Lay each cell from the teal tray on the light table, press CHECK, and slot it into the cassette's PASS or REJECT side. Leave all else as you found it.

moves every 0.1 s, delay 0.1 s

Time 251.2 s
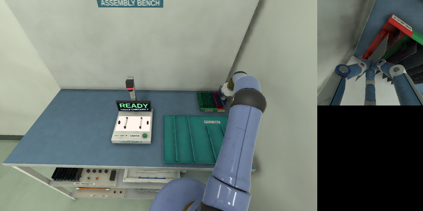C545 R610659428516586548401513511000t500493647i506504646m492505646e568578329 E500546

R500515500
R499511500
R499508497e497500501
R500505496
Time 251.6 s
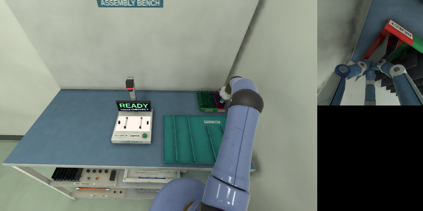C545 R610665428517586548402513512000t500493647i506504646m492505645e567580330 E500546

R500505497
R500507499498500500500
R500509501496500500500
R500511503495500500500t500507496i496497497m506498497
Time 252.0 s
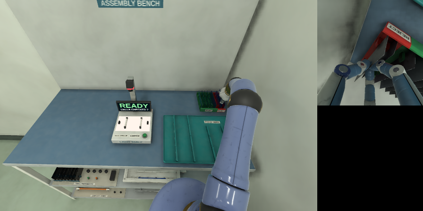C545 R610666428517587547402513511000t500492647i504503645m491504645e566580331 E500546

R500513504495500501500
R499514504496500501500
R499514504
hold
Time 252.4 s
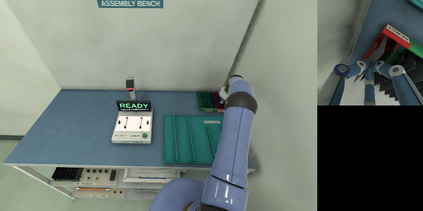C545 R611667429516590541401513511000t500491647i502502643m491504645e566585334 E500546

hold
R499509504
R500504504
R501501504501500501500
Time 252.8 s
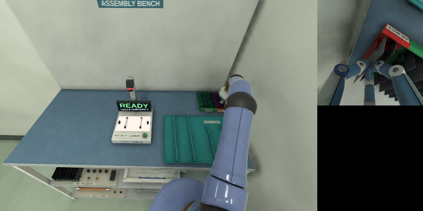C545 R610667428516590541401513510000t500491647i502502643m490504646e566585334 E500546

R502497503501500503500
R503497501501500505500
R504497500501500508500
R504499499501500509500t500508497
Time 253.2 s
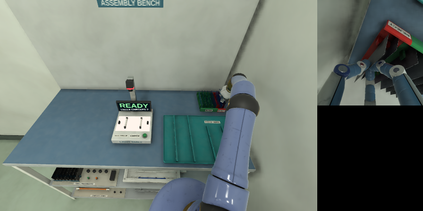C545 R611666429511590541401507510000t500492647i503504644m491505646e568586333 E500546

R505499499500500508500
R502500500500500505500
Ri497496498
R500500500
